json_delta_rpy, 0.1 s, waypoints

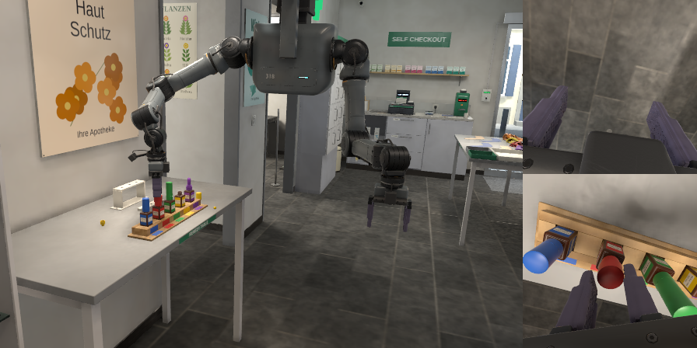R 400 -407 1016, -1 1 -100, -91 -42 0, 32. L 465 420 1026, 0 0 -100, 0 -100 0, 94. Base. Camera 1745 386 1473, -93 -27 -24, -29 96 3

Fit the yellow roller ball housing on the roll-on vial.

{"right": {"position": {"x": 8.3, "y": -28.3, "z": 10.8}, "rotation": {"roll": 3.5, "pitch": 1.2, "yaw": -16.3}}, "left": {"position": {"x": -0.5, "y": -0.5, "z": 0.1}}, "base": {"forward": -0.2, "left": -0.1, "turn_left": 0.0}}
